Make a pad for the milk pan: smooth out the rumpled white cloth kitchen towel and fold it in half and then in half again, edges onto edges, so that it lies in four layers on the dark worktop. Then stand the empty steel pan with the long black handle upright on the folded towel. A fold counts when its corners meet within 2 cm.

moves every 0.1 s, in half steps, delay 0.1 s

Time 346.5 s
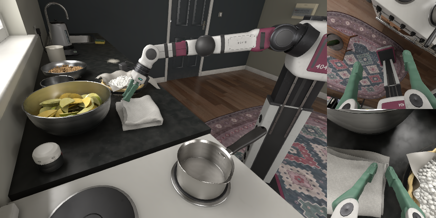C531 R463589418452585481471506596026e547536443 L629524310500600500404500530100e674489346

hold
hold
hold
R500500500
R500498500
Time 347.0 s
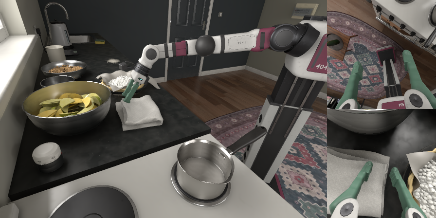C531 R463589418452585481471505596046e547536443 L629524310500600500404500530100e674489346

R500498500
R500498500500498500500
R502500501500494500500
R506504502503492500500
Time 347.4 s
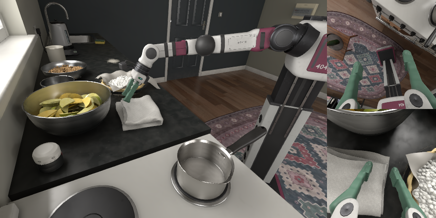C531 R463589418452585480471505595046e547536443 L629524310500600500404500530100e674489346

R506510502504492498500
R504512501501494498500
R504514501501496498500
R502514501
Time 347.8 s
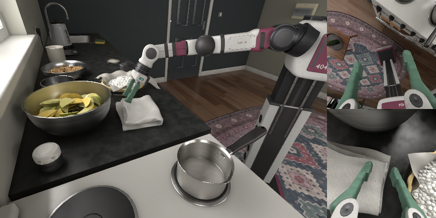C531 R464590418454586479465504594046e547536444 L629524310500600500404500530100e674489346

R502512501
hold
R500504500
hold
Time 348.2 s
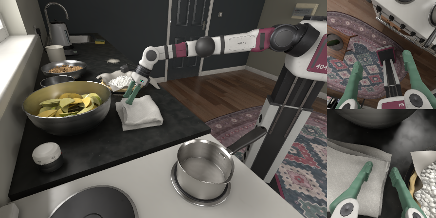C531 R464592418454586479465504593046e547537444 L629524310500600500404500530100e674489346

hold
hold
R501502496500500500460
R504502493
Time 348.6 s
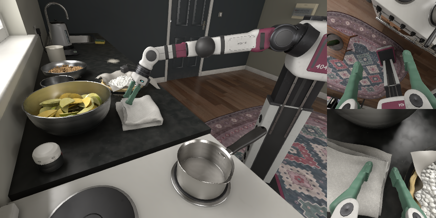C531 R464592418454586479465504594046e547537443 L629524310500600500404500530100e674489346

R504502490
R504502490
R505502488
R505502488
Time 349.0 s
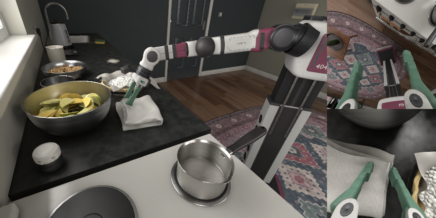C531 R465592416454586479465504594036e547537444 L629524310500600500404500530100e674489346

R503500487
R504502490
R504502493
hold
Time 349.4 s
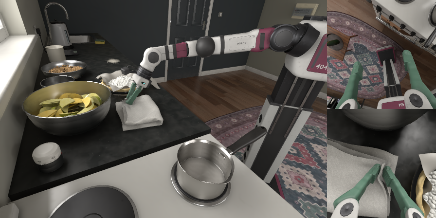C531 R466592414454586479465504594006e547537444 L629524310500600500404500530100e674489346

hold
hold
R498500499500500500497
hold
R500502500
